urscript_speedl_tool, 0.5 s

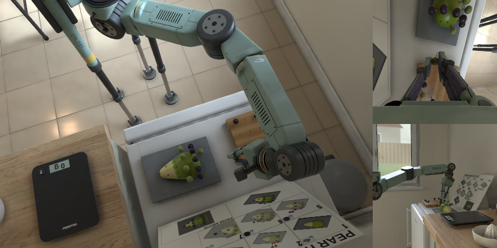R 99 754 156, -35 91 22, -43 -37 82, 15. Base. Camera 1699, -6 94 32, 100 6 0

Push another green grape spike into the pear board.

speedl(in_tool([0.073, -0.019, 0.063, -0.13, 0.49, 0.42]), a=5)
rq_move(230)
set_base([0.000, 0.000, 0.000])
